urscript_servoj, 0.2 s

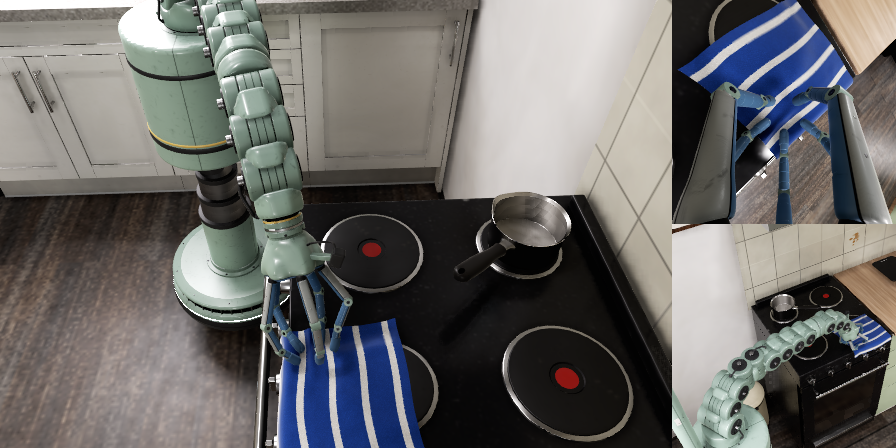R joints 59 30 9 2 4 16 101, 287 -769 934, 17 -51 -85, -98 -5 -17, 48, tips 0 -31 191, 29 -10 191, 19 26 191, -16 22 191, -26 -9 191. Torso joints 228. Camera 312 -1219 1698, 2 69 -73, 100 -4 -1
servoj([1.0323, 0.5308, 0.1503, 0.0338, 0.0710, 0.2850, 1.7711])
rq_move(188)
set_thumb([0.000, -0.031, 0.191])
set_index([0.029, -0.010, 0.191])
set_middle([0.019, 0.026, 0.191])
set_ring([-0.016, 0.022, 0.191])
set_little([-0.026, -0.009, 0.191])
set_torso([0.228])

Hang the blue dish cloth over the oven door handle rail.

servoj([1.0275, 0.5244, 0.1536, 0.0470, 0.0676, 0.2740, 1.7663])
rq_move(196)
set_thumb([0.000, -0.027, 0.191])
set_index([0.026, -0.009, 0.191])
set_middle([0.018, 0.024, 0.192])
set_ring([-0.015, 0.020, 0.192])
set_little([-0.024, -0.008, 0.192])
